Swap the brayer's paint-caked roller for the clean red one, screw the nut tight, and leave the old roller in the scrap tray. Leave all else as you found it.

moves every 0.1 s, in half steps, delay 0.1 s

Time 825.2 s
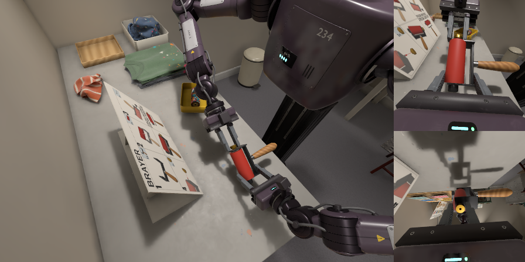C554 R536633330542550424580520557030e494573454 L548646316456542579587500549065e641568255

R501498502453444584500
R502498504453446584500
R502498504453446584500e493484490
R501500502455446583500
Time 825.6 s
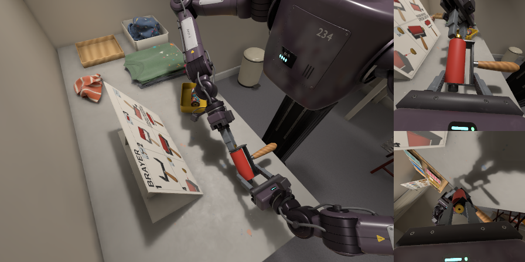C554 R536633330542550424521576561030e493570453 L548646316456542579587500549065e641569255

R501498502454446582500
R501498502454446582500
R501498502453446584500e493484490
R502500504453444584500
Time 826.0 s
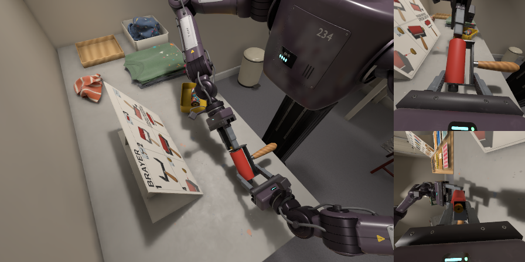C554 R536633330542550424457585531030e492568452 L548646316456542579587500549065e641569255

R501500502455446583500
R502500504455446583500
R501498502453444584500e493482490
R501498502452444582500
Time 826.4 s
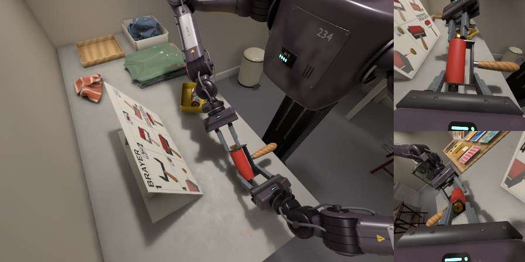C554 R536633330542550424410533472030e490564449 L548646316456542579587500549065e641568255

R501498502454446582500
R502500504455446583500
R502498504453446584500e493478486
R501498502455448579500
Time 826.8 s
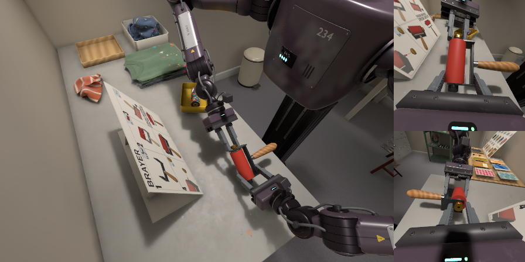C554 R536633331542550424431463438030e489560447 L548646316456542579587500549065e641568255

R501498502465456567500
R501498502473468549471e495482485
R502498504485482528500
R501500502494494510500e495484485
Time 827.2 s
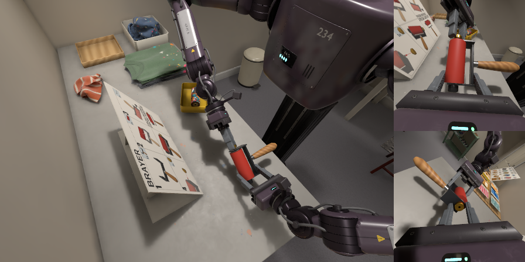C554 R536633331542550424467431436030e488557445 L548646316456542579587500549065e641568255

hold
R501498502500500500500
hold
hold
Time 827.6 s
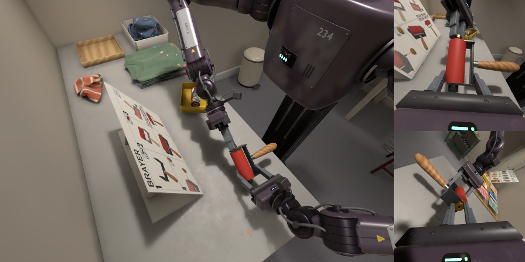C554 R536633330542550424469429437021e488555443 L548646316456542579587500549065e641568255

hold
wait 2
R501500502516518470500
R502500504534538438500
R502498504543548425500
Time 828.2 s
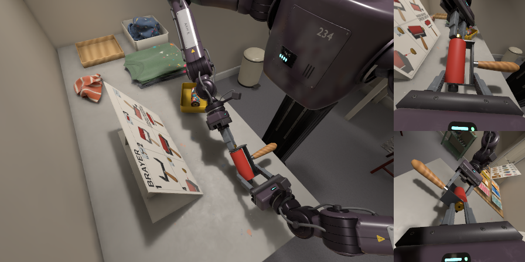C554 R536633330542550424452441435021e488556444 L548646316456542579587500549065e641568255

R502498504544552419500
R501498502545554417500
R500498500545556417500e503512505
R500498500546554418500
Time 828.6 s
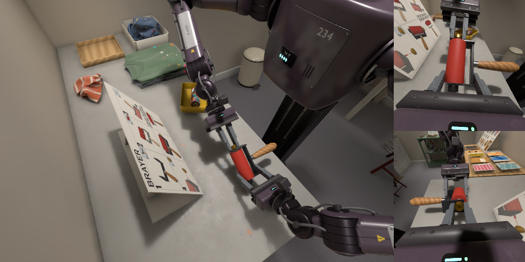C554 R536633331543550424411506454021e489560447 L548646316456542579587500549065e641568255

R498498501546554418500
R498498501546556418500
R499498503546558418500
R496500502546558418500e505514506
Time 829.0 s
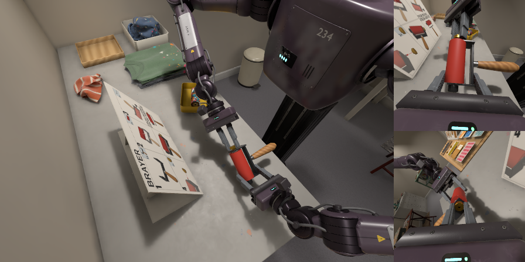C554 R537633331543550425427568503021e490563449 L547646316455542579587500550065e641568255

R496500502546556418500
R496500500546556418500
R496500502548556418500
R496500502548556418500e504510503
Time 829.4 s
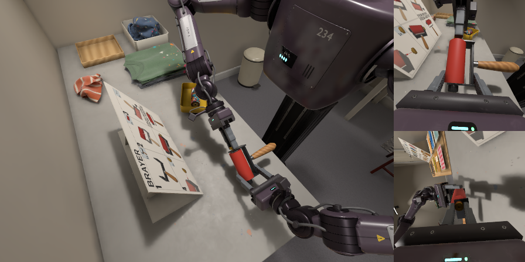C554 R537632330544549424501584555021e492568451 L547646316455543579587499550065e641568255

R496502502547556420500
R496502502549556419500
R496502502548556418500
R497502504548556418500e504510504
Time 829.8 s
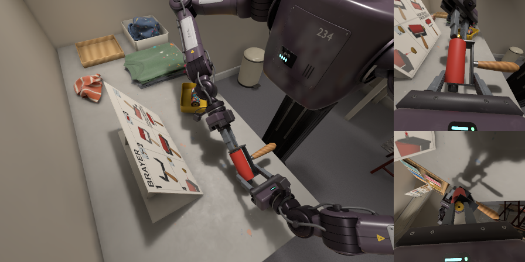C554 R537632330543549424561546565021e493570452 L547646316456543579587499550065e641568255

R497502504548556418500
R497502504549556419500
R497504504549556419500
R497502504548556418500e504508503
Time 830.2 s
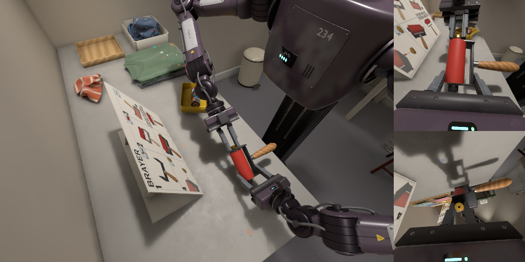C554 R536632330543549424590468530021e494574454 L548646316456543579587500549065e641569255

R497502504548556418500
R499502503546556418500
R499504503546556418500
R500502504548556418500e504508503
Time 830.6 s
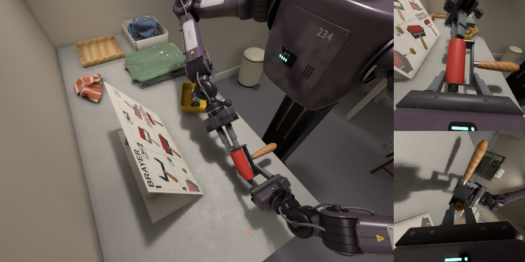C554 R536632330543549424552418477021e496576455 L548646316456543579588500548065e641569255

R502502504547554420500
R501502502540544433500
R501502502530534449514
R502500504517520471508
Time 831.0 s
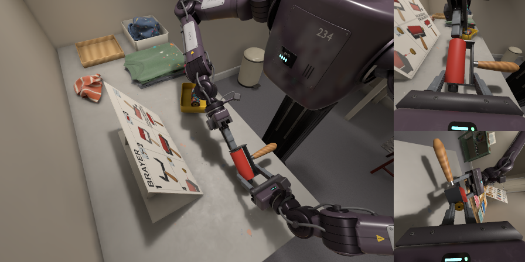C554 R536633330543549424499416445021e496578455 L548646316456542579587500549065e641569255

R502500504506508490500
hold
hold
hold
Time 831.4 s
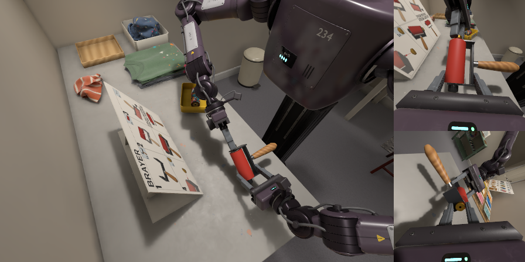C554 R536633330542550424488420441029e497578456 L548646316456542579587500549065e641568255

hold
hold
hold
R501498502484480530500
R501498502466460562500e492486493
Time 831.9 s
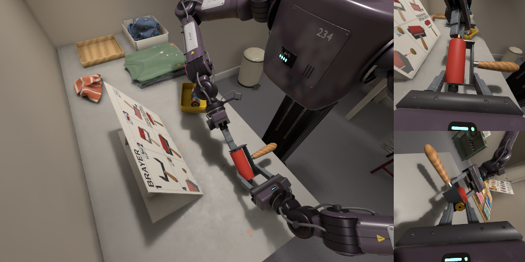C554 R536633330542550424492419442029e497578456 L548646316456542579587500549065e641568255

R501498502457450575500
R501498502456446581500
R501498502455446583500
R501498502452446582500e492486493
